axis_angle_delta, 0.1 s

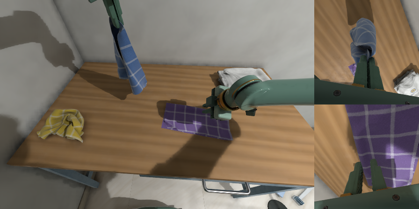R 505 -204 867, 44 17 -88, -89 15 -42, 16. L 583 109 1162, 28 -4 -96, 64 -74 21, 2. Base. Head 0 50. Camera 178 0 1285, 64 0 -77, 0 -100 0

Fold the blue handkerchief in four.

right position: 0.0 0.0 0.0
left position: 0.0 0.0 0.0; gripper: 0.0
base: -4.5 -0.6 1.9
